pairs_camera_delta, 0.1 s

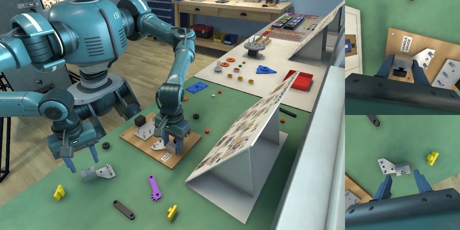R -261 142 579, 2 80 61, -84 35 -42, 54. L 1 107 679, 3 79 61, -79 -36 49, 46. Base. Camera 1352, -2 -79 -61

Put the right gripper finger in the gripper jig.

R: position x=+0 y=+3 z=+2 | L: position x=+0 y=+0 z=+0 rotation rx=-0.1 ry=+0.0 rz=+0.0 grip=+8
